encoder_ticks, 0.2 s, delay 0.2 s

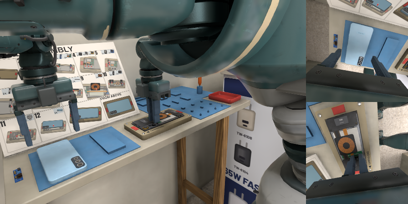R joints 75 5 -89 101 -105 92 4, 344 63 33, 0 0 -100, -100 -1 0, 12. L joints 86 79 -92 122 -94 86 43, 362 341 74, 0 0 -100, 1 -100 0, 92. Torso joints 380. Base. Camera -116 395 271, 77 -56 -31, -60 -80 -6
2903,2108,1036,3193,857,3098,2094,12,3027,2945,1003,3433,980,3023,2542,92,380,0,0,2048

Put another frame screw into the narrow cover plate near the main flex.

2907,2108,1040,3195,861,3102,2095,12,3027,2945,1003,3433,980,3023,2542,92,380,0,0,2048
